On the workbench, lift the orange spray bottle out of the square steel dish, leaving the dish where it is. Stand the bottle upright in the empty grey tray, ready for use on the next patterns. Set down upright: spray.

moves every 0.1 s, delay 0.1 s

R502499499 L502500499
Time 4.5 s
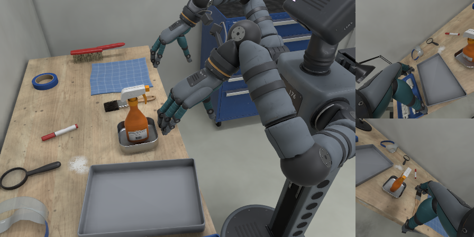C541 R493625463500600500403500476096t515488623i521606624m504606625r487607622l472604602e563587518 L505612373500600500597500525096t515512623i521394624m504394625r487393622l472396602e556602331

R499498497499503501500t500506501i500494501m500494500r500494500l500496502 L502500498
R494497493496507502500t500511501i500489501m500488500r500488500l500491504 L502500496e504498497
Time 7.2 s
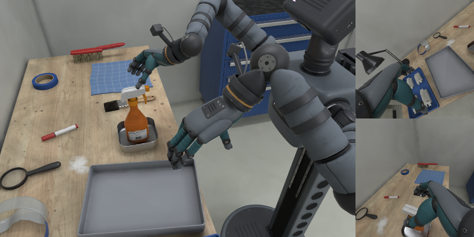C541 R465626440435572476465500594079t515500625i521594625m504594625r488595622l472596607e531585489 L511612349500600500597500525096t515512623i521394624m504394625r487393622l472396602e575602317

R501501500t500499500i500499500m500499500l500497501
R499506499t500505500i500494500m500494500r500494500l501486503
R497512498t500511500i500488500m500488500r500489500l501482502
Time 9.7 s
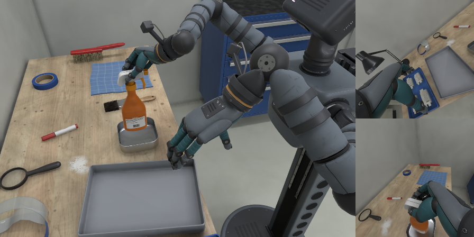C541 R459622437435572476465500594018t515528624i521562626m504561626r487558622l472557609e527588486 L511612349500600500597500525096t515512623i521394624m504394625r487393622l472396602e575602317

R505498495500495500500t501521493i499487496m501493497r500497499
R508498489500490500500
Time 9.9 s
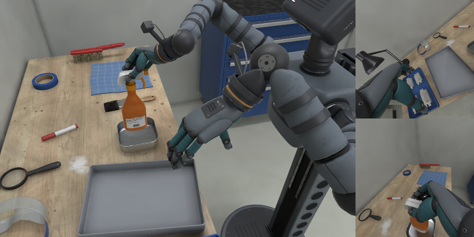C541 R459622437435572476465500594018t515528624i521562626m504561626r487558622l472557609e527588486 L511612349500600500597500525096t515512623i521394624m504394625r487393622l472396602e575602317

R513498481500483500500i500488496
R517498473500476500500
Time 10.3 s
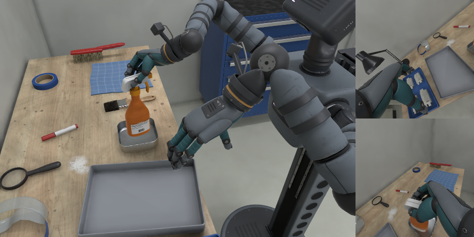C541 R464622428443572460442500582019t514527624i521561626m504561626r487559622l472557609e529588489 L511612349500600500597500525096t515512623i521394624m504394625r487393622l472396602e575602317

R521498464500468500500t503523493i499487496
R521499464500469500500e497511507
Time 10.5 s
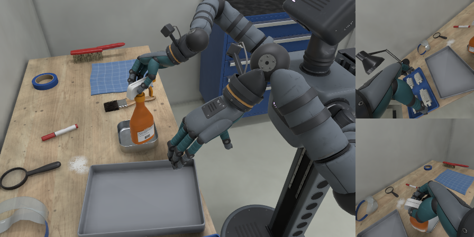C541 R469622420454572448425500566019t514527624i521561626m504561626r487559622l472557609e530589492 L511612349500600500597500525096t515512623i521394624m504394625r487393622l472396602e575602317

R520499463500469500500i499487495m500492496r501496498
R520500462500468500500
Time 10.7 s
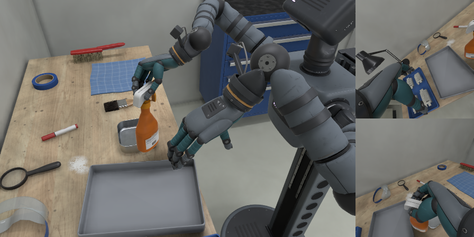C541 R474622411468572439411500546019t514527624i521561626m504561626r487559622l472557609e529591494 L511612349500600500597500525096t515512623i521394624m504394625r487393622l472396602e575602317

R520500462499468500500t503522493m500493497e495503495
R520501462499469500500t503523492r500497499e493502490
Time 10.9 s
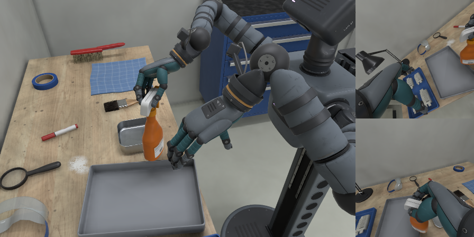C541 R479623402484572433403500524019t515527624i521561626m504561625r487558622l472557609e528593494 L511612349500600500597500525096t515512623i521394624m504394625r487393622l472396602e575602317

R519505463500470500500t503525492e491502485
R518512466500472500500e489505482
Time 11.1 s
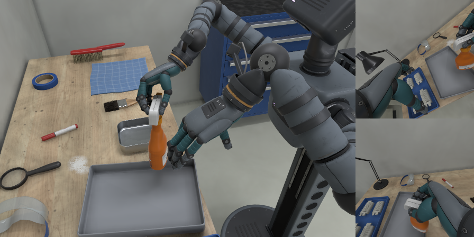C541 R484623394500572431400500500019t515527624i521561625m504561625r487558622l472557609e527593492 L511612349500600500597500525096t515512623i521394624m504394625r487393622l472396602e575602317

R513523476499480499500t503526491i500486495m500492497e488511486
R507532486499489499500e490511489
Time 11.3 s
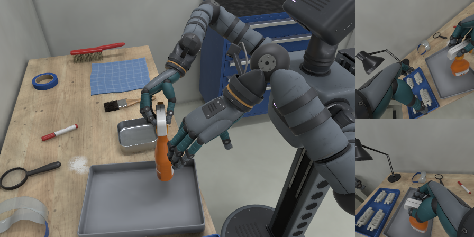C541 R488626386515573433402500478019t515527624i521561625m504561625r487558622l472557609e525594489 L511612349500600500597500525096t515512623i521394624m504394625r487393622l472396602e575602317

R504529495500495500500i499486495r501496498e494505492
R502519501e497502496
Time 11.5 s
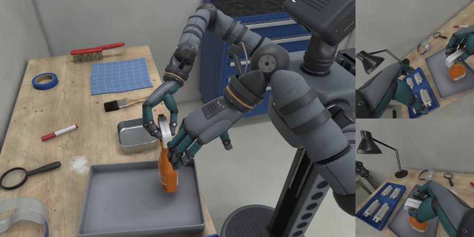C541 R490633382522572434405500469018t515527624i522561625m503561626r487559622l472557609e523596486 L511612348500600500597500525096t515512623i521394624m504394625r487393622l472396602e575602317

R502508502t503525492
hold
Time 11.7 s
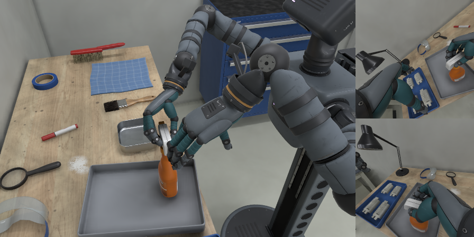C541 R490638382522572435405500467018t515527624i521561625m503561626r487558622l472557609e523596486 L511612349500600500597500525096t515512623i521394624m504394625r487393622l472396602e575602317

hold
Rt502524492i500487495r501498499
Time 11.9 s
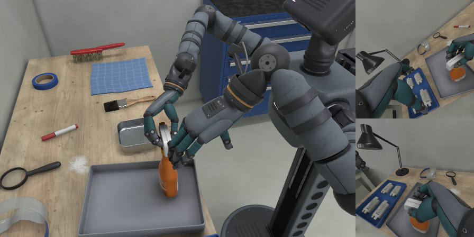C541 R490638382522572434405500468018t515527624i520561625m503560626r487558621l472557609e522596486 L511612349500600500597500525096t515512623i521394624m504394625r487393622l472396602e575602317

R501502501t502518495i500490497m501494498r500498499
Rt500506499i500497499m500498499r500499500
R501503502t500499500i499500500m500501500r500501500l500501500
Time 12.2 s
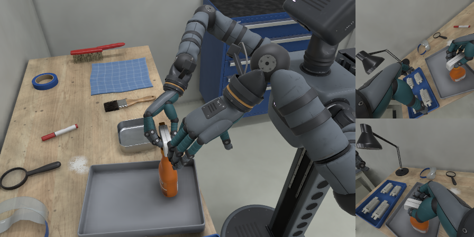C541 R490639381522572434405500468019t515527624i521561625m504560626r488558621l472557609e522596486 L511612348500600500597500525096t515512623i521394624m504394625r487393622l472396602e575602317

Ri499501500l500502500
R501501503t499499500i500502500m500502500r500502500l500503500
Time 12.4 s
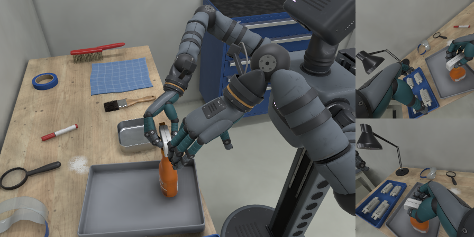C541 R490639381522572434405500468021t516526625i521562626m503561626r487558622l472557609e522596485 L511612348500600500597500525096t515512623i521394624m504394625r487393622l472396602e575602317

R500497506t499498500i500503500m500503500r500503500l500503500
R498491510t499495500i500506500m500507500r500508500l500507500
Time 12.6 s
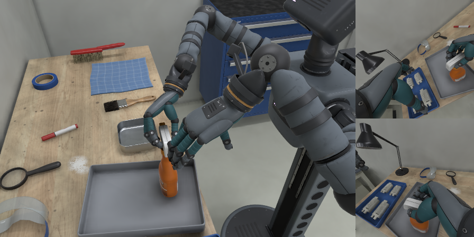C541 R490639382522572435405500468023t516525625i520563626m503562626r487559622l472559609e522596486 L511612348500600500597500525096t515512623i521394624m504394625r487393622l472396602e575602317

R497482517t500491500i500511500m500512500r500510500l499515500
R495476525t500488500i500514500m500515500r500513500l500520500
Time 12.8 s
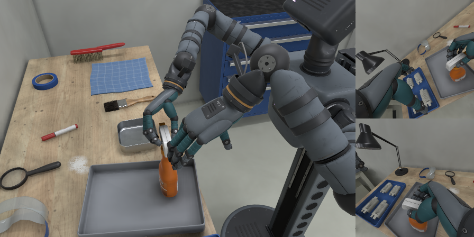C541 R489638384522572435405500468027t515523625i520566626m503565626r487563622l472561609e523596487 L511612348500600500597500525096t515512623i521394624m504394625r487393622l472396602e575602317

R494473532t500486500i501516500m500516500r500516500l499521500
R494473535t500484500i500517500m500517500r500520500l500518499e513500523
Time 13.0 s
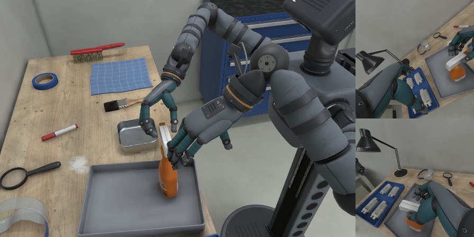C541 R488632389522572434405500468043t515516625i520574626m503574626r487570622l471574610e525596492 L511612349500600500597500525096t515512623i521394624m504394625r487393622l472396602e575602317

R495474537t500483499i500517499m501517499r500518501l501514497e514501522
R495478536t500483498i500517499m501517499r500517500l502512495e514501520
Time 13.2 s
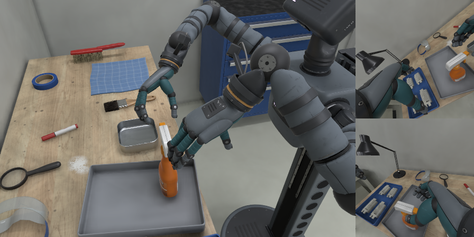C541 R486626396522572434405500468063t515507625i521585626m503585626r487582622l471588609e528596497 L511612349500600500597500525096t515512623i521394624m504394625r487393622l472396602e575602317

R497484529t500486498i500512499m500516499r500514499l501512494e511501515
R499489521t500492499m500510500r500511499
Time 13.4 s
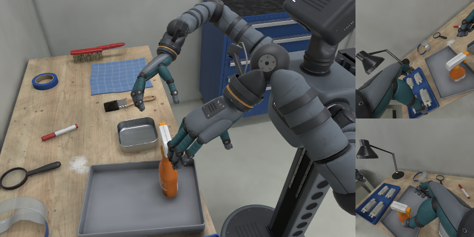C541 R485622403522572434405500468080t515499624i521594625m504593625r487592622l472593608e532596502 L511612349500600500597500525096t515512623i521394624m504394625r487393622l472396602e575602317

R500495511i500504499r500508500l499507497
R501498503l499503498
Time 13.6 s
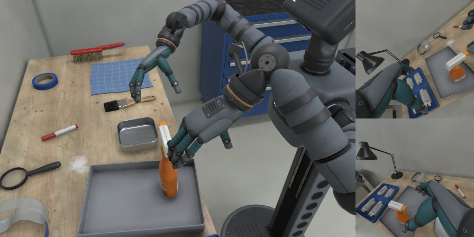C541 R484619408522572434405500468096t515489623i521602625m504604625r487601622l473600605e534597505 L511612349500600500597500525096t515512623i521394624m504394625r487393622l472396602e575602317

Rr500502500
Ri500501500
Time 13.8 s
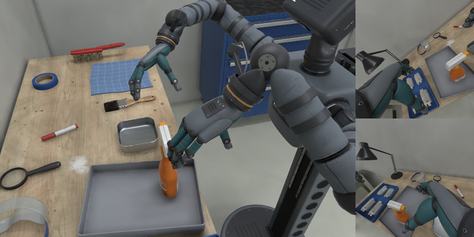C541 R484618410522572434405500468096t515488623i521605624m504606625r487607622l472604603e534597505 L511612349500600500597500525096t515512623i521394624m504394625r487393622l472396602e575602317

hold
hold
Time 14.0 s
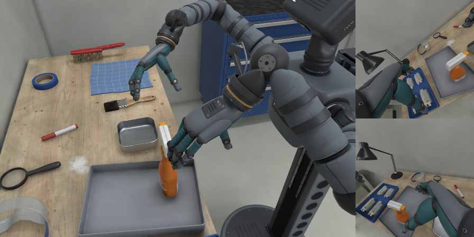C541 R484618410522572435405500468096t515488623i521606624m504606625r487607622l472605602e534597505 L511612349500600500597500525096t515512623i521394624m504394625r487393622l472396602e575602317

hold
hold
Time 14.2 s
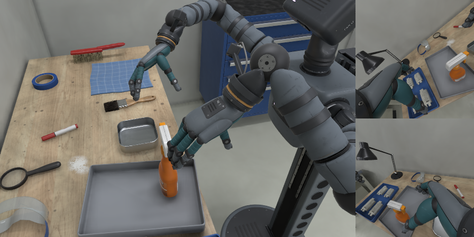C541 R484618410522572435405500468096t515488623i521606624m504606625r487607622l472605602e534597505 L511612349500600500597500525096t515512623i521394624m504394625r487393622l472396602e575602317

hold
hold
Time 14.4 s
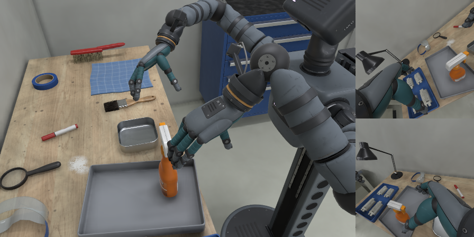C541 R484618410522572435405500468096t515488623i521606624m504606625r487607622l472605602e534597505 L511612349500600500597500525096t515512623i521394624m504394625r487393622l472396602e575602317

hold
hold
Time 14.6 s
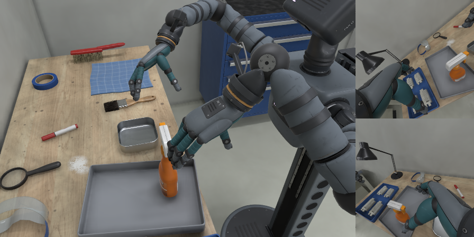C541 R484618410522572435405500468096t515488623i521606624m504606625r487607622l472605602e534597505 L511612349500600500597500525096t515512623i521394624m504394625r487393622l472396602e575602317

hold
hold
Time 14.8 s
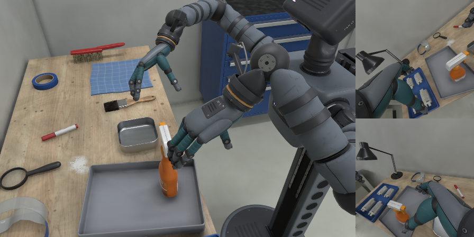C541 R484618410522572435405500468096t515488623i521606624m504606625r487607622l472605602e534597505 L511612349500600500597500525096t515512623i521394624m504394625r487393622l472396602e575602317

done
